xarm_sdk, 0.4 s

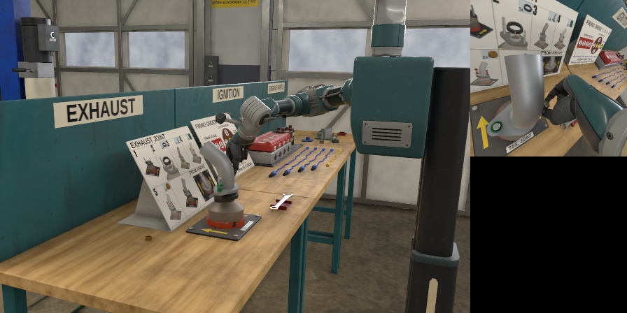R 497 -150 166, 3 10 -99, 68 -73 -5, 4, tips 17 33 123, 16 60 124, 7 44 63, -10 42 56, -22 41 51. Base. Camera -5 1110 491, 36 -91 -20, -93 -37 2
arm.set_servo_cartesian([497.2, -149.9, 166.4, -177.1, -5.2, 42.8])
arm.set_gripper_position(33)
arm.move_thumb(16.7, 33.4, 123.5)
arm.move_index(15.7, 60.0, 124.4)
arm.move_middle(6.8, 44.4, 62.9)
arm.move_ring(-10.2, 41.8, 56.5)
arm.move_little(-21.7, 41.2, 51.3)
base.move(0.0, 0.0, 0.0)

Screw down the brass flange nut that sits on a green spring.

arm.set_servo_cartesian([496.6, -149.7, 165.9, -178.0, -5.6, 53.7])
arm.set_gripper_position(47)
arm.move_thumb(15.7, 32.4, 123.7)
arm.move_index(15.9, 61.0, 124.5)
arm.move_middle(6.8, 44.5, 62.8)
arm.move_ring(-10.2, 40.8, 56.5)
arm.move_little(-21.8, 40.5, 51.9)
base.move(0.0, 0.1, 0.0)
